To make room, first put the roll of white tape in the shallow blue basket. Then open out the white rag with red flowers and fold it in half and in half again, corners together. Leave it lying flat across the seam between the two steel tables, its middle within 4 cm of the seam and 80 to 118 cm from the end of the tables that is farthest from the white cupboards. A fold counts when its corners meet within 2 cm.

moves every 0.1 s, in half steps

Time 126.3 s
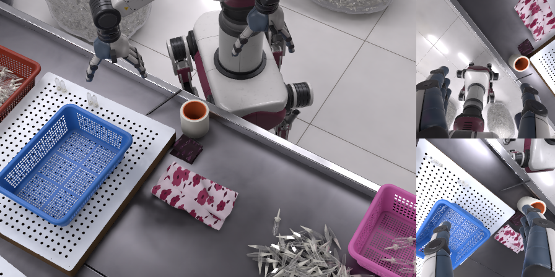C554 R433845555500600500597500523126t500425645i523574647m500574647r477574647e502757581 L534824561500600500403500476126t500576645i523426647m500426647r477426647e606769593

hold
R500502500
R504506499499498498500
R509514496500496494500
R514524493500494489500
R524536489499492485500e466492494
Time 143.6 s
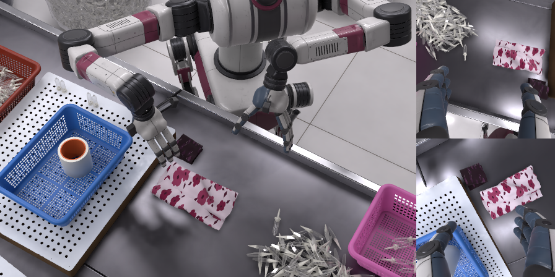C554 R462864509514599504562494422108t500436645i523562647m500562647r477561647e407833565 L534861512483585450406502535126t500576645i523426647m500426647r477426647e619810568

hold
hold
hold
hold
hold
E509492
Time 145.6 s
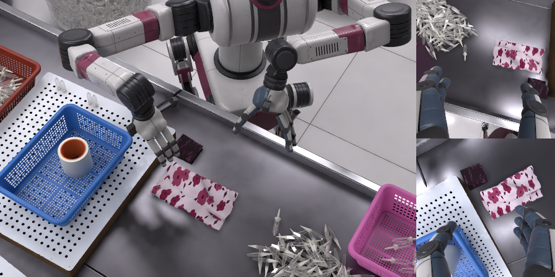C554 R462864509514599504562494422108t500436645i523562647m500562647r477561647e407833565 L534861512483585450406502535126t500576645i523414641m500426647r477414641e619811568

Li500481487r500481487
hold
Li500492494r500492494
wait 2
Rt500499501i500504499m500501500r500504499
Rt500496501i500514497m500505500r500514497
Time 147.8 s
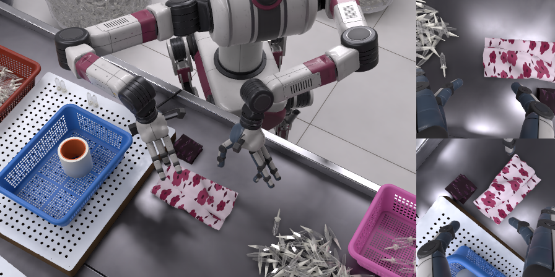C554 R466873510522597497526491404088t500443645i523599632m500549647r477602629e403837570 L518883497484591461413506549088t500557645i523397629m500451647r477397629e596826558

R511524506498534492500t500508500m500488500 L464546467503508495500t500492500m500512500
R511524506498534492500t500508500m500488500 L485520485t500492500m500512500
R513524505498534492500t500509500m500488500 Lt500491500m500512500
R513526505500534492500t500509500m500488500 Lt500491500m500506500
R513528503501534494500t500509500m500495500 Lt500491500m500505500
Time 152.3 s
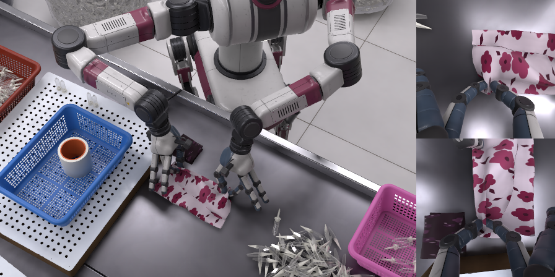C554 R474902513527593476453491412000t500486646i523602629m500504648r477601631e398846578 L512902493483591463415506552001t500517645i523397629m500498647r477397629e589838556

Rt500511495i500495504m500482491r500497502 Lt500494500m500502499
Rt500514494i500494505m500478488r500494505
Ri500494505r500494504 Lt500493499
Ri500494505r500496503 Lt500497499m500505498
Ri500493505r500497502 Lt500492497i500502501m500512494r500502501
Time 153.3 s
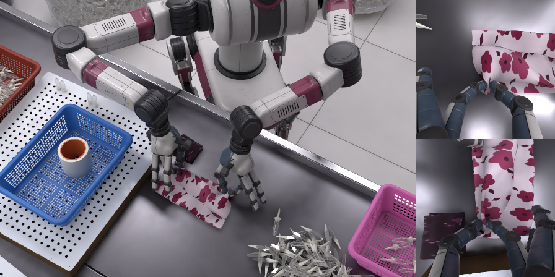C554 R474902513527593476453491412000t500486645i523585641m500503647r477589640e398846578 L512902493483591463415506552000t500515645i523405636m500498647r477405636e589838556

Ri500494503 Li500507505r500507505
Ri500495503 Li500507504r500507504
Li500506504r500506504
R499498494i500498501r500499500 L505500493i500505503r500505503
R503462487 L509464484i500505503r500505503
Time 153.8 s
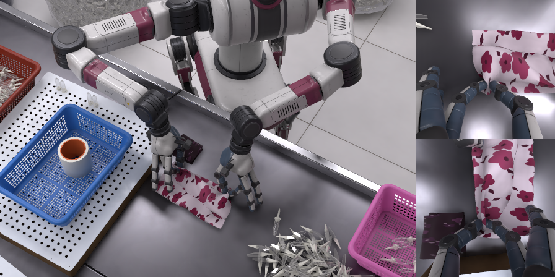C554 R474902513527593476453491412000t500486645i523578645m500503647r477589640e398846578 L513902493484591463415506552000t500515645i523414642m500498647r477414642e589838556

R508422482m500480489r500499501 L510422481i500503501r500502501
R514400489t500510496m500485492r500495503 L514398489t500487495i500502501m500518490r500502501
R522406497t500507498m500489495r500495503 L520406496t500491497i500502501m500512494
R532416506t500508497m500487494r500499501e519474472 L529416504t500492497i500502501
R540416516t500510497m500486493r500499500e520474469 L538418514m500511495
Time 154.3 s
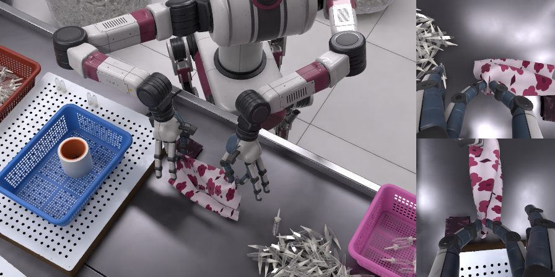C554 R479880511526593475453490412000t500486645i523578645m500503647r477585643e401839573 L517880491484591462415507552000t500515645i523419644m500498647r477417643e592827558

R547416527t500511496m500484492r500500499e524474466 L544416523m500512494
R550420532t500512495m500482490r500501499e526470466 L547420527t500490496i500501500m500514493
R550424532t500513494m500480489r500498501e529466465 L549422527t500489496m500516492r500501500
R550420532t500514494m500478488r500495502e535466462 L549420527t500488496i500502500m500518491
R552420532r500496502e539460461 L547420527t500486494m500520489r500501500
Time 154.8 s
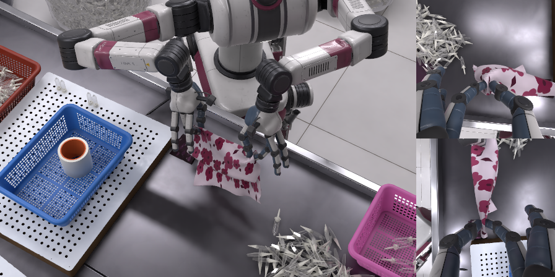C554 R490860518526593475453490412000t500486645i523578645m500503647r477584643e408831564 L528860497484591462415507552000t500515645i523421644m500498647r477418644e605815563

R552422532r500497501e540454465 L549424527t500485494i500501501m500521488r500503501
R554428534m500479488r500497501e547458463 L551430530m500522488r500504501
R558436541t500510496m500485492e551464461 L555436539498502502500m500521488r500503501
R563450548t500509496m500485493e554462464 L561450546491502506500t500486494i500501500
R567462555t500511496m500483492 L569462555486500509500t500485494m500522488
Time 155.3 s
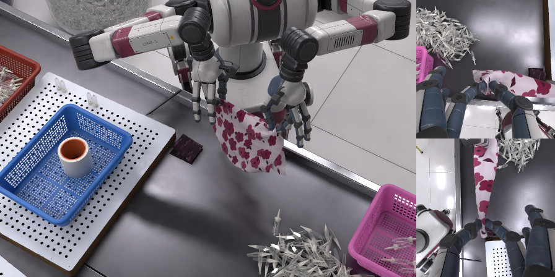C554 R506840529526593475453490412000t500486645i523578645m500503647r477578645e420820554 L543840507482590459415507553000t500515645i523422645m500498647r477422645e620807571

R570470561t500509497m500487494 L573472564484500512500
R563480556t500507497m500489494r500501500e555460478 L565482558486500511500
R540492533t500508497i500501499m500488494e535486480 L540492533
Rt500507497m500489494
Ri500502499r500501499 L496502499502500500500m500521488
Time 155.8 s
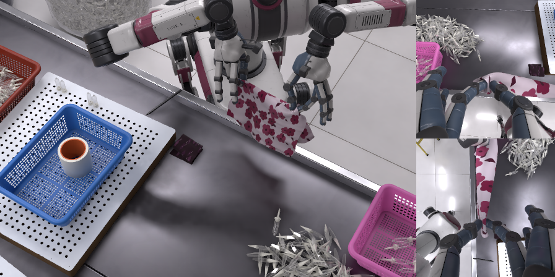C554 R518835540526593475453490412000t500486645i523578645m500503647r477579645e430813550 L556835518476584451415506552000t500515645i523422645m500498647r477422645e639807581

R498500498 Lt500489496m500515492
L502500502t500492497m500511494
R498500498i500501500r500501500 Li500499500r500499500
Rr500501500 Li500498499r500498500
R502500500 Lr500498499
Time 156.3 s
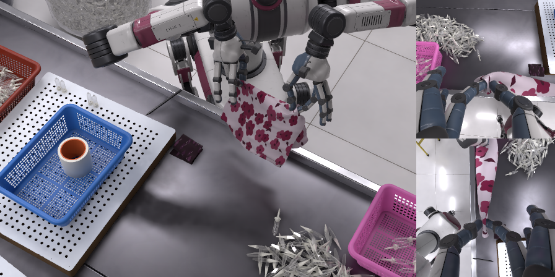C554 R518835539526593476453491412000t500486645i523580644m500504647r477580644e430813550 L556835518476584451415506552000t500515645i523421645m500497647r477421645e639807581

Lm500512495
hold
Li500499500
hold
hold
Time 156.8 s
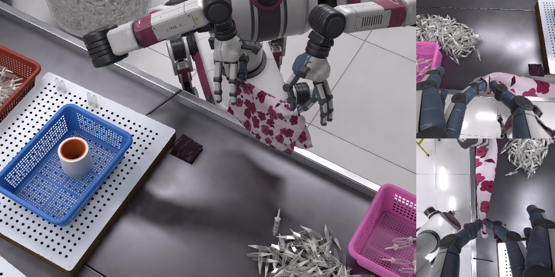C554 R518835540526593476453491412000t500486645i523580644m500504647r477580644e430813550 L556835518476584451415506552000t500515645i523420644m500498648r477420644e638807581

hold
hold
hold
hold
hold
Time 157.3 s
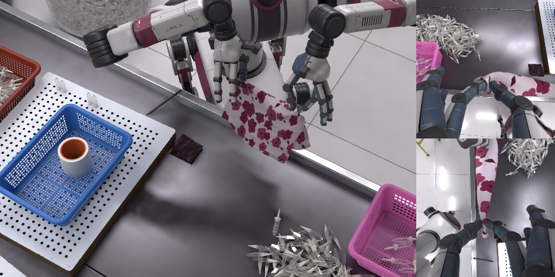C554 R518835540526593476453491412000t500486645i523580644m500504647r477580644e430813550 L556835518476584451415506552000t500515645i523420644m500498648r477420644e638807581

hold
hold
hold
hold
hold
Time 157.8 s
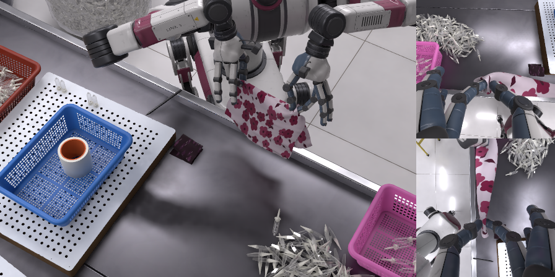C554 R518835540526593476453491412000t500486645i523580644m500504647r477580644e430813550 L556835518476584451415506552000t500515645i523420644m500498648r477420644e638807581

hold
hold
hold
hold
hold
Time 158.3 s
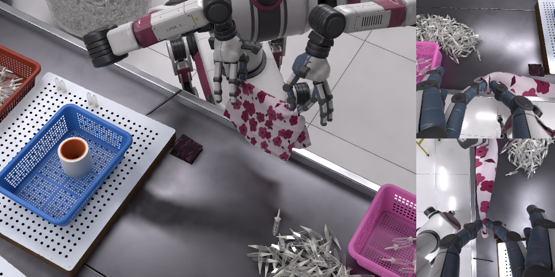C554 R518835540526593476453491412000t500486645i523580644m500504647r477580644e430813550 L556835518476584451415506552000t500515645i523420644m500498648r477420644e638807581

hold
hold
hold
hold
hold
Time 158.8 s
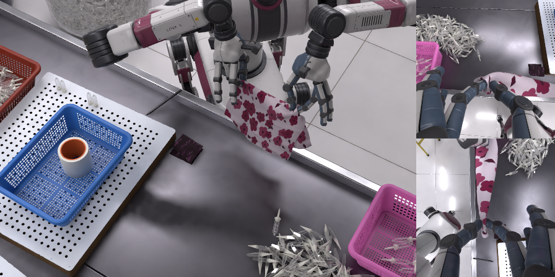C554 R518835540526593476453491412000t500486645i523580644m500504647r477580644e430813550 L556835518476584451415506552000t500515645i523420644m500498648r477420644e638807581

hold
hold
hold
R494536491 L494534489505500497500
R487570478 L487568476512500491500
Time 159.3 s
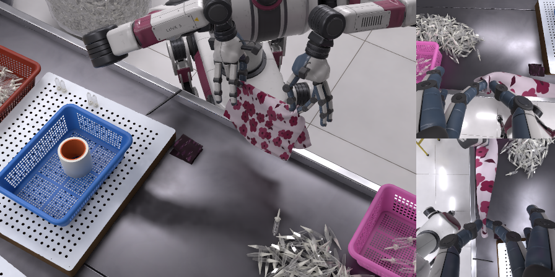C554 R518837539526593476453490412000t500486645i523580644m500504647r477580644e429814550 L556837517477585452415506552000t500515645i523420644m500498648r477420644e638807580

R478580462 L475580460511500492500
R471568451t500508497i500499500m500487494r500499500e466554503 L469568451505500497500
R466558448t500510496m500485492 L466560448t500491497m500513494
R464560444t500508497i500498501m500487494r500498501 L465560442500500500500t500490496i500501500m500515492r500501501
R465564442t500510496m500485492 L465564442t500489495i500502501m500516491
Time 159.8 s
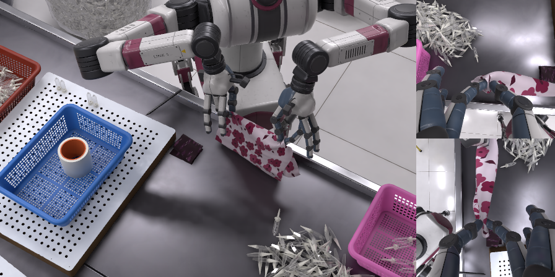C554 R510855527526593476453491412000t500486645i523579644m500503647r477579644e420827551 L548856504480588457415506552000t500515646i523420644m500498648r477420644e627815570

R466564444t500511495m500483491 L466564444t500487495m500518490r500502501
R466562444t500512495m500481490 L466564444t500486494m500520489
R466564444t500513495m500479489 L466564444t500485494i500501500m500522488
R466564444t500514494m500478488 L466564444
R466564446e486536509 L466564444
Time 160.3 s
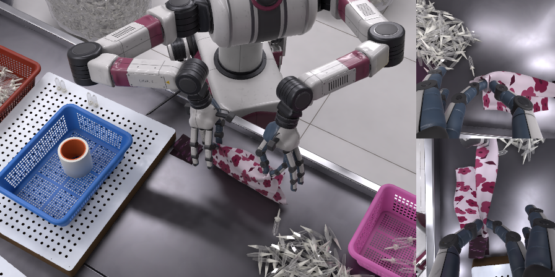C554 R501872512526594476453491412000t500486645i523578645m500503647r477578645e414836555 L539873490480588457415506553000t500515645i523422645m500498647r477422645e615824561

R466564446 L468564445
R466564446 L468564445496500501500
R468564445 L468566445
R468566445 L466566446496500503500
R468566445 L466566444
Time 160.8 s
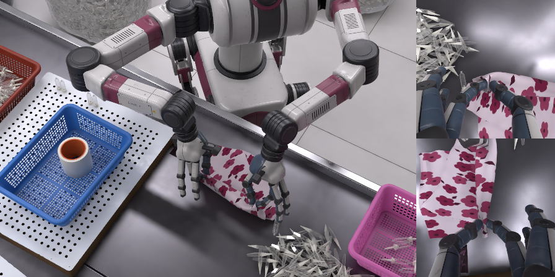C554 R493890497526594476453491412000t500486645i523578645m500503647r477578645e412843556 L530890476479588457415506553000t500515645i523422645m500498647r477422645e599837556

R469560449m500479488 L470562447496500501500m500521488
R479538468t500508496i500506497m500488493r500506497 L481540467t500491496i500494497m500512493r500494497
Rt500497499i500514492m500506498r500516491 L493514487496498501500t500501499i500483491m500494498r500484491
Rt500490500i500523485m500518500r500518489 Lt500508499i500480488m500481499r500482489
Rt500488500m500520500r500516489 Lt500511500i500485490m500479500r500483489
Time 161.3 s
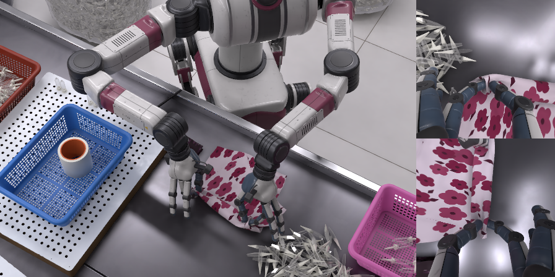C554 R488898491526593476453491412006t500484644i523591638m500508646r477591638e412846556 L526898468479587455415506552006t500516645i523408638m500493646r477410638e589844555

R500502500i500512491r500512491 Li500490492r500488491
Rt500495500m500507500 Lt500505500m500492500
Lm500498500
R500494500 L500492500i500498498r500498498
R502464502 L500462502r500497497
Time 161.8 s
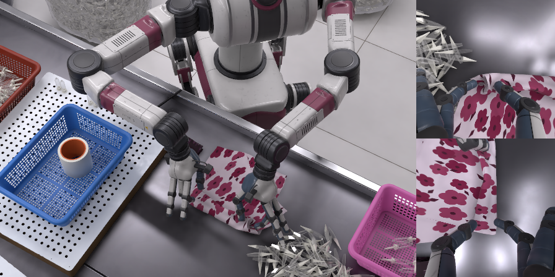C554 R488898491526593476453491412030t500475645i523602629m500523647r477603629e412846556 L526898468479587455415506552030t500525645i523398630m500477647r477400631e589843555

R504432509500500502500e504484497 L504430509
R513432532504496507500 L517434533505500497500
R524458554509492514500 L528460555511500496500
R536482572514488519500 L538484572515500495500
R538494584515488521500 L542492583517500492500
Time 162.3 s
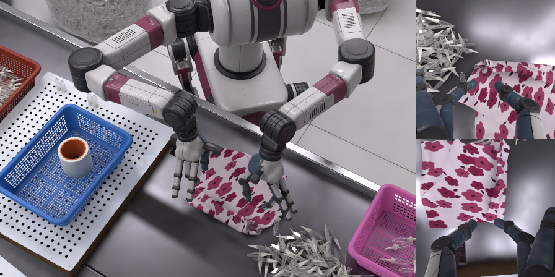C554 R491886499521596480457491410030t500475645i523602629m500523647r477603629e415840553 L530886476481589459415506552030t500525645i523397629m500477647r477400631e600834557

R539498590515486521500 L545496589519500492500
R539498590517486521500e538486467 L545498589521498492500
R542498591517486523500e545488462 L545500589521498492500
R539498586515488521500 L545500589519500492500
R524500554511492514500 L546500591519500492500
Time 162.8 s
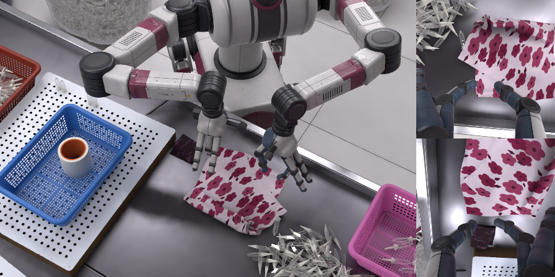C554 R502885524502600495470496405030t500475645i523602629m500523647r477603629e424836545 L543885502488596473415504552030t500525645i523397629m500477647r477400631e616828561

R508500521 L542498583519498492500
L526500554
L510500520507500496500
hold
hold
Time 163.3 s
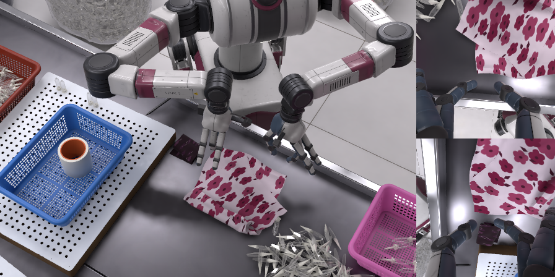C554 R503885527499600498471498404030t500475645i523602629m500523647r477603629e426835544 L549885513492598482414503552030t500525645i523397629m500477647r477400631e623825564

hold
R496544503 L492544493509498496500
R493584504 L485584489516494490500
R492586502 L485586489514494491500
R496556503 L494556493
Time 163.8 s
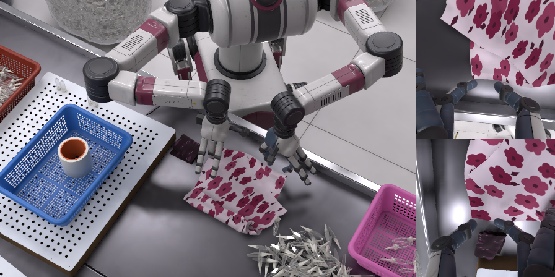C554 R502898527499600499472498404030t500475645i523602629m500523647r477603629e425840544 L547898512498600490413503549030t500525645i523397629m500477647r477400631e616832560

R499536504e495522503 L500536500
R498532500 L498532500500500500500
R500522498 L498522498
Rt500504500m500496500 Lt500497501m500504500r500498498
Rm500495500 L500510500t500497501m500505500
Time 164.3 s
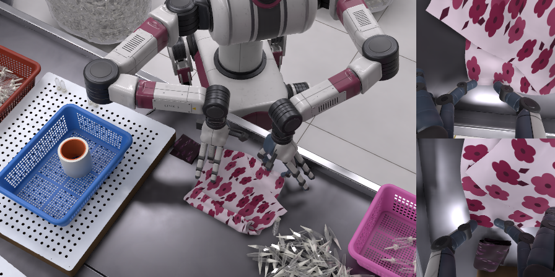C554 R502903528500600498472498404029t500476644i523602629m500523646r477603629e425843545 L546903512497600490413502549028t500523644i523397629m500477647r477400631e615834559

L498510502m500505500
R500508498t500503501m500496501 L498510502t500497501m500505500
Rt500503501m500496501 L496510501t500497501m500505500
Rt500503501m500496501 L496510501t500497501m500505500
Rt500504500m500495500 L496510503t500497501m500505500
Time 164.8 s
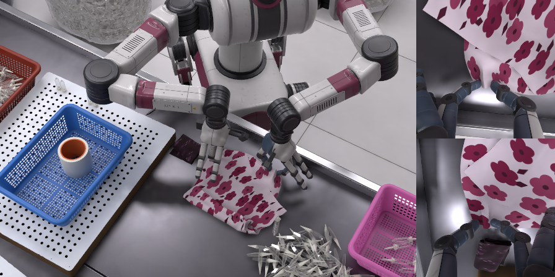C554 R502903528500600498472498404019t500479645i523602629m500516647r477603629e425843544 L545903513497600491413502549016t500518644i523397629m500484646r477401632e614835559

Rt500504500m500495500 L496510503t500497501m500505500
Rt500504500m500495500 L496510501t500497501m500505500
Rm500496500 L496510501t500498501m500504500
Rt500503501m500496501 L496510501t500498501m500504500
Rt500503501m500496501 L498510500t500498501m500504500
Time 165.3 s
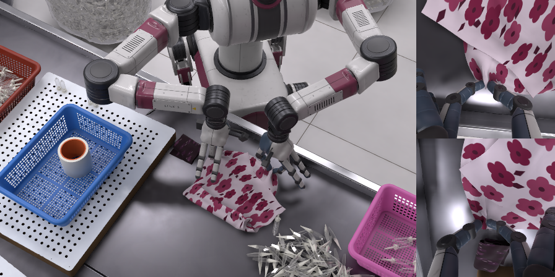C554 R502903528500600498472498404006t500485644i523602629m500508646r477603629e425843544 L544903514497600491413502549001t500511643i523397629m500492646r477401632e613834559

Rt500503501m500496501 L500510500t500498502m500504501
Rt500504500m500496500 L500510500t500498501
Rt500504500m500495500 Lt500499500m500504498
Rt500502500m500499500 Lt500493497i500504504m500513494r500499499
Rt500504499i500499500m500492497r500499501 Lt500489495i500506505m500520490r500503502
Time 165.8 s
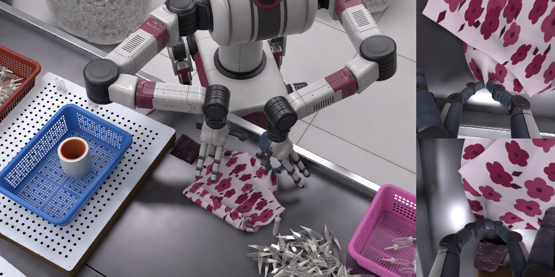C554 R502903528500600498471498404001t500487645i523602629m500505647r477603629e425843544 L543903514497599490413503549000t500510644i523399630m500492647r477401633e613834559

Rt500510496i500496503m500485492r500496503 Lt500488495i500506505m500522490r500506504
Rt500513494i500493505m500480489r500493506 Li500506505r500506504
Ri500494505r500494505 Li500506505r500503502
R496492493i500496503r500494505 L496490493498500500500i500507505r500501500
R494462483i500498502r500494505 L486450481493500504500i500506504r500499499
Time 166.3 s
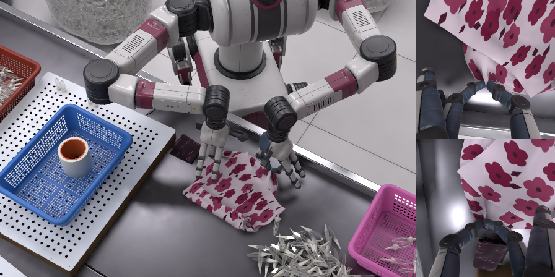C554 R502902527500600498471498404000t500487645i523591638m500505647r477595636e424843545 L543901513497599490413503549000t500511645i523409638m500493647r477414642e613834559

R493430477498500498500i500498501r500493505 L478412472487500507500m500521489
R494414481493500497500i500498501 L478396474485500507500i500505503
R495412485487502495500i500499501e490470512 L485400477484500510500i500505503
R498408488479504490500r500497502e481474518 L493402477482500510500i500505503r500496497
R501402496474504485500e479468525 L498398480480500510500i500504502
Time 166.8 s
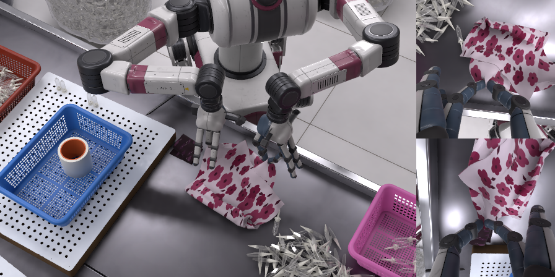C554 R501878522505599486469488406000t500487645i523587641m500505647r477588640e422835548 L539874506489596475413503549000t500511645i523415642m500493647r477416643e613823561

R502398500470504484500e477468527 L499394484480500510500
R502400500470504484500e481474525 L501398484480500512500i500502501
R502404498472504485500 L500402482480500512500i500503501
R504404499472506485500 L503400483480500512500
R505402503470506484500 L502398491480500510500
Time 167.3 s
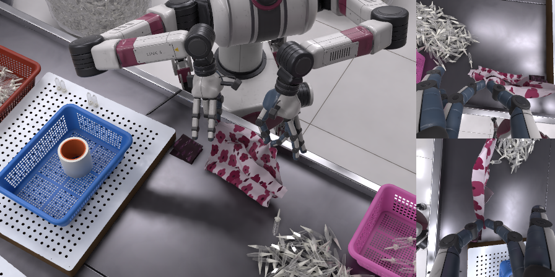C554 R502851522518590460462469413000t500487644i523588641m500505647r477587641e417827554 L539847501480588458412503548000t500511645i523420644m500493647r477416643e616812567

R508404511472506483500 L508400498480500510500i500503501
R512406516476506485500e500472510 L512402508480500512500
R517406523481506486500e514474497 L516404519482500512500
R519406531483506485500e523472491 L520406528482500510500
R520408537483508485500e525462495 L522406534482500510500e539492520
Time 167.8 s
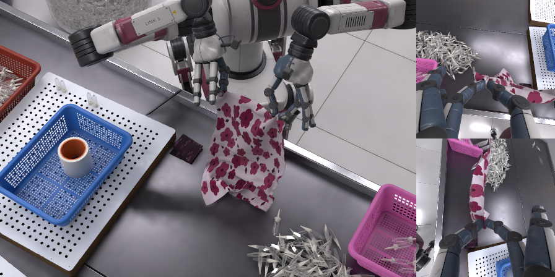C554 R506826527527577442452458423000t500487644i523588641m500505647r477587641e419819556 L542820505472577443412503548000t500511645i523422645m500493647r477417643e623803574

R523410540483508485500e525452503 L523406540480500510500e539498518
R525412540485508485500e526448507 L525410540482500512500e533504513
R524410538485506485500e525448511 L525406540482500512500e531494520
R521408541483506485500e529446512 L524406538482500510500e526486527
R523408540482508483500e538450504 L523408540480500510500e519488525
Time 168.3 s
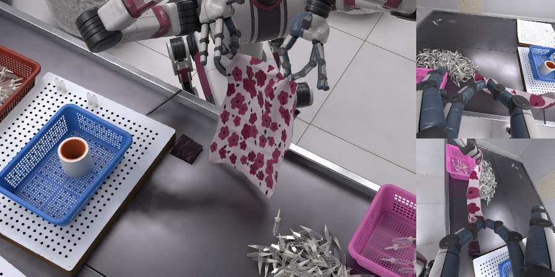C554 R512801538532562429441454433000t500488644i523588641m500505647r477587641e426805558 L549795516464563431412502547000t500511645i523422645m500493647r477417643e632801580

R519430531487506486500e536466496 L519428531483500508500e512500510
R509466514e520486496 L511466512493500504500
Re507498496 L502494498
hold
hold
